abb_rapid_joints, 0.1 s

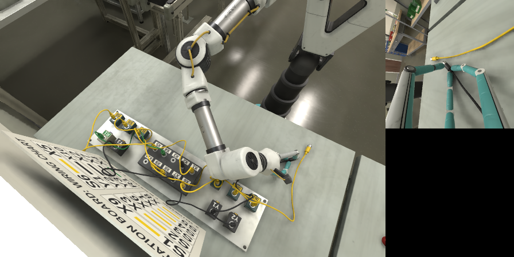R joints 66 28 -88 72 -56 78 -102, 429 67 15, -54 57 -62, 43 -45 -79, 17, tips 0 -22 199, 8 6 201, -10 6 200. Torso joints 383. Base. Camera 771 -139 688, -40 -22 -89, -46 89 -2
MoveAbsJ [65.5,28.4,-88.4,72.2,-55.6,77.6,-101.8], vmax, fine, tool0;
g_MoveTo 16.6;
Set_thumb [0.0,-22.2,199.3];
Set_index [8.2,5.9,200.6];
Set_middle [-10.0,6.3,200.1];
Set_torso [382.9];
Set_base [0.0,0.0,0.0];

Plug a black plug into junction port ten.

MoveAbsJ [65.5,28.4,-88.4,72.2,-55.6,77.5,-101.8], vmax, fine, tool0;
g_MoveTo 0.8;
Set_thumb [0.0,-22.1,199.4];
Set_index [2.2,2.9,198.6];
Set_middle [-5.0,5.3,200.1];
Set_base [0.0,0.1,0.0];
